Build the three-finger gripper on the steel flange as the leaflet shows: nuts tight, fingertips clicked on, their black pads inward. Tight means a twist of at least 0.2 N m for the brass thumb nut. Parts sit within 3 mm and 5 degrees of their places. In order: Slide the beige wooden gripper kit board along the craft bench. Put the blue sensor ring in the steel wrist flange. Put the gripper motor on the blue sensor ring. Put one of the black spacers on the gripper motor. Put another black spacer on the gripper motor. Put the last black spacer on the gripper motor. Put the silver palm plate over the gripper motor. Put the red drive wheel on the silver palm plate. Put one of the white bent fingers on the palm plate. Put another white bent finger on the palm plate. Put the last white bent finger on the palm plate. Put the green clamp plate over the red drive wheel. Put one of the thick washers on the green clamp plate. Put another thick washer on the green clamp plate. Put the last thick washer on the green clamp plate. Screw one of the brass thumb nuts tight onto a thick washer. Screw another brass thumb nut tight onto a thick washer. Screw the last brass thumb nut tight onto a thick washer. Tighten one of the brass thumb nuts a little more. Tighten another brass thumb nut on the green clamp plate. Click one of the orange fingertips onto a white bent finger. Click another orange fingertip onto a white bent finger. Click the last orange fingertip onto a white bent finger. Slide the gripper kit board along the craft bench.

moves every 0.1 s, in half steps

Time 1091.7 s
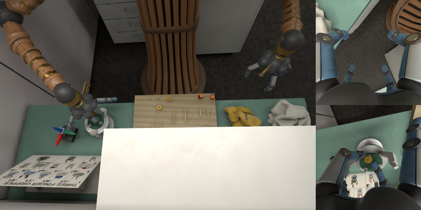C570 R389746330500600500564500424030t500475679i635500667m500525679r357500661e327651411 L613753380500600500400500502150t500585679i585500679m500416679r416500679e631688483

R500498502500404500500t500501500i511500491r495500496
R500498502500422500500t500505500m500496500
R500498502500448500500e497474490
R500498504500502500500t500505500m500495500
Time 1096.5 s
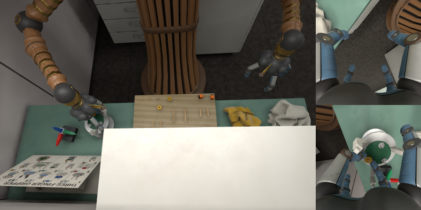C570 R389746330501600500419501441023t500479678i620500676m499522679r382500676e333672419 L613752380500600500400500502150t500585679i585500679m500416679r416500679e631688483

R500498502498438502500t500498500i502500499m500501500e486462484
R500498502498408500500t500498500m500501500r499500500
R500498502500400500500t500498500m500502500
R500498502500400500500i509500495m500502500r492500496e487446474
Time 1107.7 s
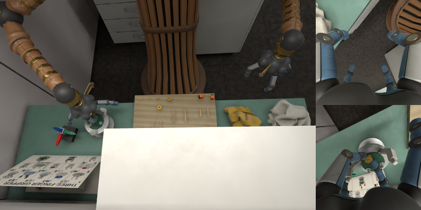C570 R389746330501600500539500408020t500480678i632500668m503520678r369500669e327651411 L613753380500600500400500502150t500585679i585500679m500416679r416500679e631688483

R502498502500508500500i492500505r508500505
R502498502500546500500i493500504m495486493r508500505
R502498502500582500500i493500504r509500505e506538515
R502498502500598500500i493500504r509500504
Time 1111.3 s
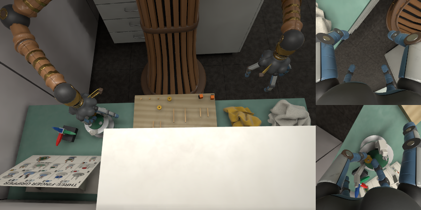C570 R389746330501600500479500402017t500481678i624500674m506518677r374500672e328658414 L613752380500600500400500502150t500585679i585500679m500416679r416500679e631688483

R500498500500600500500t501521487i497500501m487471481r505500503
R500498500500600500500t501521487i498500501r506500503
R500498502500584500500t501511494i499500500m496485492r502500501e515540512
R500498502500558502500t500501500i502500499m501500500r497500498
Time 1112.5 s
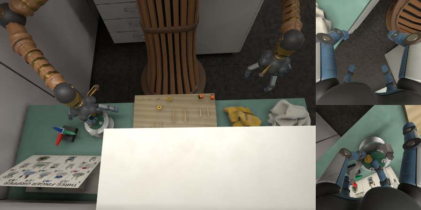C570 R389746330500600500523500403026t500477678i624500674m506522678r375500673e327654412 L613753380500600500400500502150t500585679i585500679m500416679r416500679e631688483

R500498504500420500500t500504501i522500484m494497501r479500485e496462481
R500498502500444500500t500509501
R500498502500472500500t500504500i515500488
R500498502500498500500t500504497i505500496m499494497r496500497
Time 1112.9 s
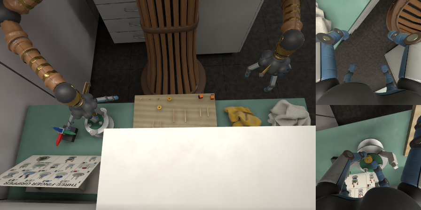C570 R389746330500600500556500417022t500480680i645500659m501522680r355500658e327648409 L613753380500600500400500502150t500585679i585500679m500416679r416500679e631688483

R500500500500528500500t500512492i496500503m500481489r502500502
R500500500500558498500t500520487i493500506m501470480r507500506
R500498502498574500500t500522486i492500506m500469479r509500508e504532515
R502496502500578500500t500522486i492500506m498470480r509500507
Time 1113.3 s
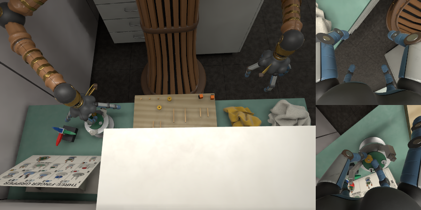C570 R388746330500600500514500401017t500482678i638500664m507518677r363500665e327653412 L613752380500600500400500502150t500585679i585500679m500416679r416500679e631688483

R504496502500580500500t500521487i492500506m494471481r508500505e506534513
R504496500498580500500i492500505m491471481r506500504
R504496500498562500500i492500505m488472481r507500504
Ri492500505m484472482r508500505
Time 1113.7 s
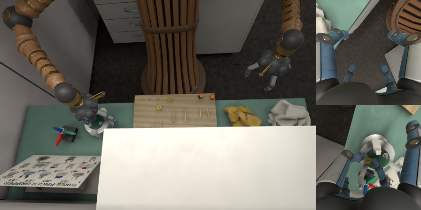C570 R390746330501600500465500406014t500483677i628500671m508517676r372500671e329661415 L613752381500600500400500502150t500585679i585500679m500416679r416500679e631688483

R496496500500508502500i492500505m487473482r507500504
Rt501519488i492500504r506500503
hold
R492496501500496500500t500510494i501500500m496486492r501500500
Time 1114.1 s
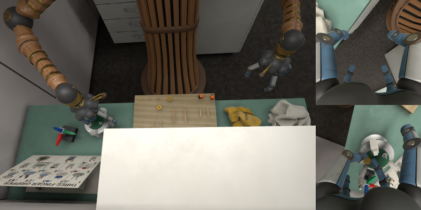C570 R390746330500600500465500406013t500483677i619500676m507516676r379500675e330662414 L613753380500600500400500502150t500585679i585500679m500416679r416500679e631688483

R494496501500488500500t500501500i505500498m500499500r497500499
R494496501498488500500t500499500m500501500
Rt500499499m499501499r498500499
R496482503500496502500t500499499m499502499e495484495
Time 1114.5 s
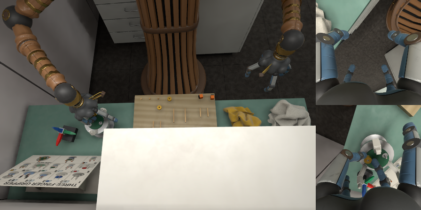C570 R389746330501600500470500404019t500480678i624500674m508519677r376500674e329661415 L613753380500600500400500502150t500585679i585500679m500416679r416500679e631688483

R498456502t500499499m499502499e491470493
R512440503500482500500t500496500i503500498m498504500r497500498e492464487
R533440508500458500500t500493501i512500492m496507502r488500492e493458477
R559452513500446500500t500494501i516500489m495507502r484500489e503464460
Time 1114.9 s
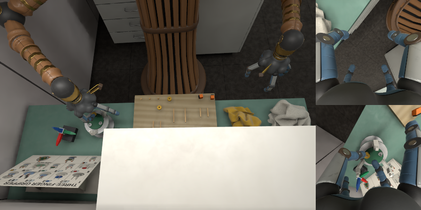C570 R394734331500600499492499400030t500474678i631500669m504524677r369500669e327653412 L613752380500600500400500502150t500585679i585500679m500416679r416500679e631688483

R587468517500448500500t500496501i514500490m496505502r485500489e515480447
R604486521500452500500i510500492m497503501r490500492e524492437
R608496522502454500500i507500494r494500495e531498429
R606500521502452500500r496500497e535500428
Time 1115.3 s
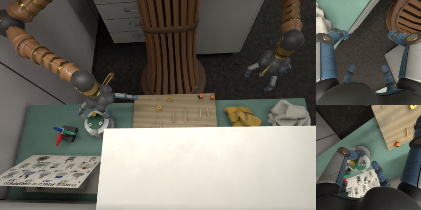C570 R416731335500600500529500404036t500472679i644500659m500528679r356500659e332650399 L613753380500600500400500502150t500585679i585500679m500416679r416500679e631688483

R604504523500450498500e543502427
R604512523500448498500m500501500r499500499
R600522521500446500500
R598536520500444500500
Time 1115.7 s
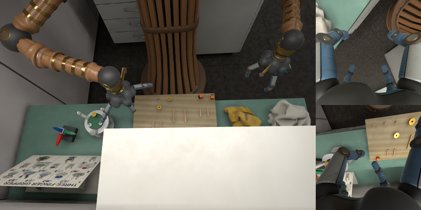C570 R437734339499600500561500421037t500472679i645500658m500528679r355500658e343651382 L613753380500600500400500502150t500585679i585500679m500416679r416500679e631688483

R594548520500444498500
R586558519500446498500e564522442
R580564518500448498500e567522446
R576568518498450498500e569526452
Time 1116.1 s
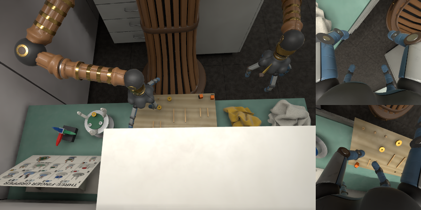C570 R459749343500600500590501457037t500472679i645500658m500529679r354500657e358656368 L613753380500600500400500502150t500585679i585500679m500416679r416500679e631688483

R574568517498450498500
R565558514498456498500
R549544510498466498500
R529528510500480500500
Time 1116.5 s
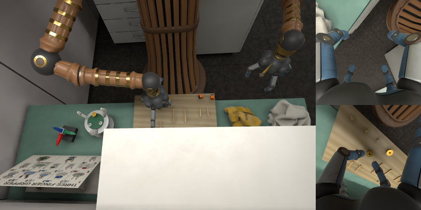C570 R472761346500600500599500487037t500472679i645500658m500529679r354500657e372662360 L613753380500600500400500502150t500585679i585500679m500416679r416500679e631688483

R511512505500492500500
hold
hold
hold
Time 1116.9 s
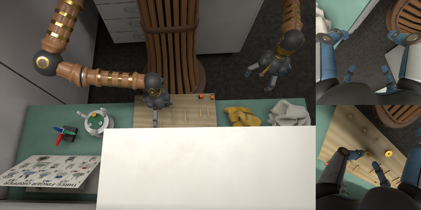C570 R473762346500600500599500489037t500472679i645500658m500529679r354500657e374662359 L613753380500600500400500502150t500585679i585500679m500416679r416500679e631688483

R498498502
hold
R496498501
hold
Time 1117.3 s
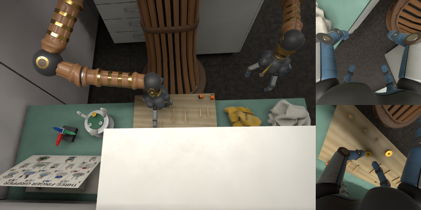C570 R473762346500600500599500488037t500472679i645500658m500529679r354500657e373662359 L613753380500600500400500502150t500585679i585500679m500416679r416500679e631688483

hold
hold
hold
hold
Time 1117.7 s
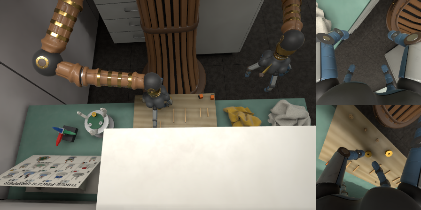C570 R472762346500600500599500488037t500472679i645500658m500529679r354500657e373662359 L613753380500600500400500502150t500585679i585500679m500416679r416500679e631688483

R498512500498500498500
R498526500
R498530502
R500526502
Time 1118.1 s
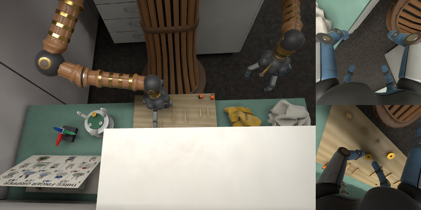C570 R473767345501600500599499488037t500472679i645500658m500529679r354500657e374665360 L613753380500600500400500502150t500585679i585500679m500416679r416500679e631688483

R500522502
R498518502
R498510502
hold
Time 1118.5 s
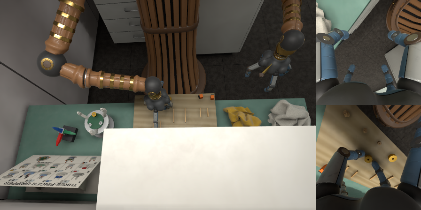C570 R473770345501600500599499488037t500472679i645500658m500529679r354500657e374667361 L613753380500600500400500502150t500585679i585500679m500416679r416500679e631688483

hold
Rt500506500m500495500
Rt500511500m500489500
Rt500511500m500488500
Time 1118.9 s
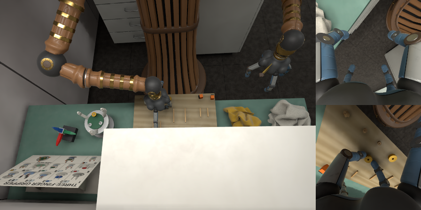C570 R473770345501600499599499488023t500480679i645500658m500523679r354500657e374667361 L613753380500600500400500502150t500585679i585500679m500416679r416500679e631688483

Rt500503499m500495498r501500501
Rt500506496i495500504m500490494r506500505
Rt500510493i492500506m500484490r508500506
R498492502t500511494i492500506r508500506e503492494
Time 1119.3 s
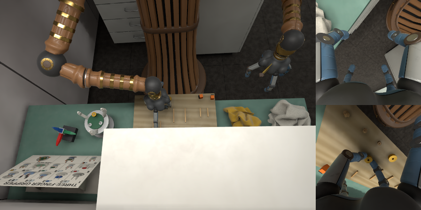C570 R473770345501600500599499488019t500481678i639500663m500520678r361500663e374667361 L613753380500600500400500502150t500585679i585500679m500416679r416500679e631688483

R498480502i492500506r508500506e501484492
R498468502i492500506r508500505
R498460502i492500505r508500505
R498466502i492500505r508500505
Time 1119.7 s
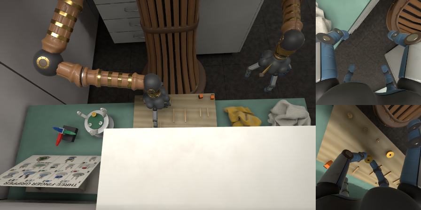C570 R473764345501600499599499488019t500481678i631500669m500520678r369500668e373663360 L613753380500600500400500502150t500585679i585500679m500416679r416500679e631688483

R498484502i492500505r507500504
Ri492500505r507500504
Ri491500504r507500504
hold
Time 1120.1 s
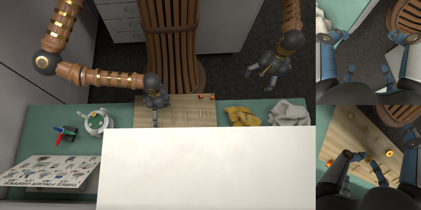C570 R472762345501600499599499488019t500481678i619500675m500520678r379500674e373663359 L613753380500600500400500502150t500585679i585500679m500416679r416500679e631688483

Ri495500502r506500503
hold
R496494501500498500500
R475478493500492500500
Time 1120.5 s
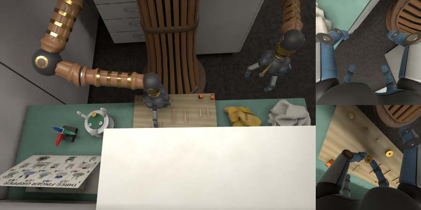C570 R472762345501600500599499489019t500481678i616500677m500520678r383500676e373662359 L613753380500600500400500502150t500585679i585500679m500416679r416500679e631688483

R452460484500484500500
R434444480500478500500
R422436476500474500500m502486493r501500501
R419432474500472500500e439418521
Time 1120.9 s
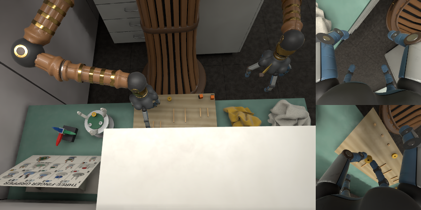C570 R457749340501600499600499508019t500481678i616500677m500520678r384500677e361650363 L613753380500600500400500502150t500585679i585500679m500416679r416500679e631688483

R419432474502474500500
R419436474502474502500
R415440471500474502500
R411448471500474500500
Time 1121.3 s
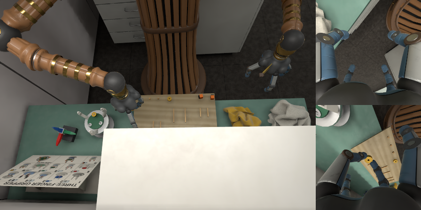C570 R439735333500600499596500528019t500481678i616500677m501520678r384500677e348633370 L613753380500600500400500502150t500585679i585500679m500416679r416500679e631688483

R407458470502472500500e454444545
R401474467502472500500e463452542
R400488465500472502500e464464542
R399498467500472502500e466478542
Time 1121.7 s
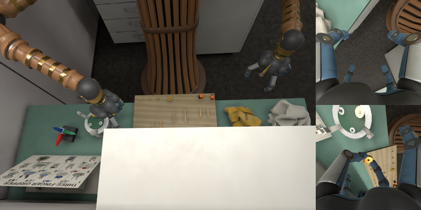C570 R417731326500600500588500548019t500481678i616500677m501520678r384500677e339623380 L613753380500600500400500502150t500585679i585500679m500416679r416500679e631689483

R399504467500474502500e471486539
R407518470500474500500e478498533
R421530474500474500500
R451536486498484502500
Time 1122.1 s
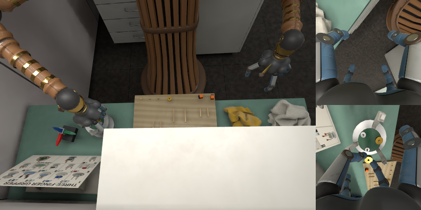C570 R398736319500600501577499564019t500481678i616500677m501520678r384500677e333622388 L613752380500600500400500502150t500585679i585500679m500416679r416500679e631688483

R482536496498496502500
R498522500
R502506502
hold
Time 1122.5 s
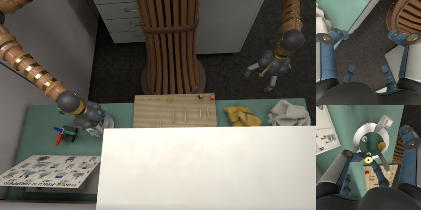C570 R397740319500600500576500565019t500481678i616500677m501520678r384500677e333625388 L613753380500600500400500502150t500585679i585500679m500416679r416500679e631688483

hold
hold
hold
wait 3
R501504504
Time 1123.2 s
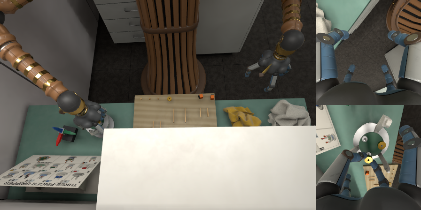C570 R397740319500600500576500565019t500481678i616500677m501520678r384500677e333625388 L613753380500600500400500502150t500585679i585500679m500416679r416500679e631688483

R501510504498500498500
R502510502
R500506502
R500506502
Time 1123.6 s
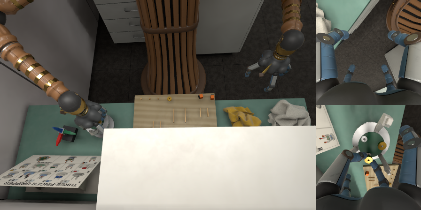C570 R398742319501600499576500565019t500481678i616500677m501520678r384500677e333627389 L613752380500600500400500502150t500585679i585500679m500416679r416500679e631688483

R500510502
R502514502
R502514502
hold
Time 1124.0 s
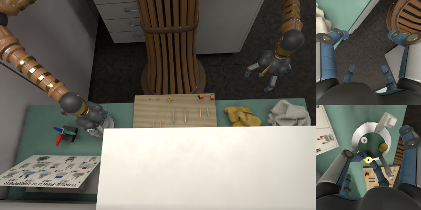C570 R398745319501600499576500565019t500481678i616500677m501520678r384500677e333629389 L613753380500600500400500502150t500585679i585500679m500416679r416500679e631688483

R501502504
hold
hold
hold
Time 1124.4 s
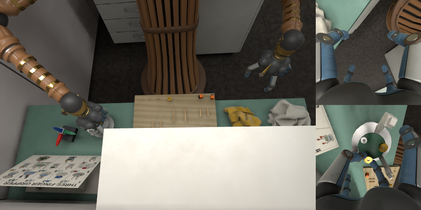C570 R398745319500600499576500565019t500481678i616500677m501519678r384500677e333629389 L613753380500600500400500502150t500585679i585500679m500416679r416500679e631688483

hold
R500500504502540500500e502508498
R501500504502580500500
R502502502500594498500e497520508
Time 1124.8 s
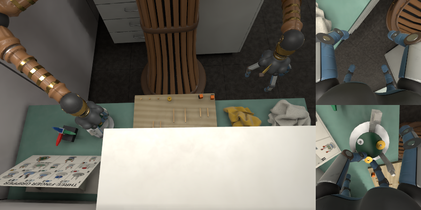C570 R398745319500600500592500540019t500481678i616500677m501519678r384500677e333631389 L613752380500600500400500502150t500585679i585500679m500416679r416500679e631688483

R501500504500594498500
R501500504500594500500t500511494m499487493
R502502502500594500500
R502500502500596498500e499528510
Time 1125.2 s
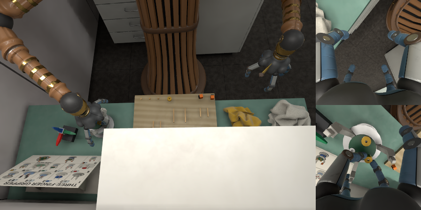C570 R398745319500600499595500469019t500481678i616500677m500519678r384500677e332637392 L613752380500600500400500502150t500585679i585500679m500416679r416500679e631688483

R502500502500596498500
R502500502500594500500
R502500502500594500500e503532508
R500500502500594498500
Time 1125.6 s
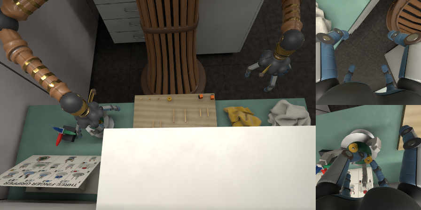C570 R398745319500600499550499414019t500481678i616500677m500520678r384500677e332643395 L613752380500600500400500502150t500585679i585500679m500416679r416500679e631688483

R500500502500580498500t500505497m501493496e503528508
R502500502500556500500t500500501m501500500
R502500502500512500500t500499500m500501500
R502500502500452500500t500498500m500501500
